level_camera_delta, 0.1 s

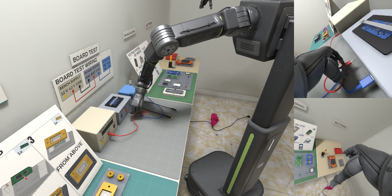R 407 77 1333, 0 100 0, -46 0 89, 81, tips 13 -10 103, 18 89 104, 3 89 105, -11 90 102, -24 88 86. L -78 559 762, -13 99 4, 29 0 96, 0, tips 15 -29 90, 16 -46 91, 6 -37 55, -8 -36 49, -19 -34 44. Base. Camera 596, 0 52 85, 100 1 0

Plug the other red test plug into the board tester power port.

R500500500 L498499500502499505500t501496498i500503498m500500500r500500499l500500500 B500500500
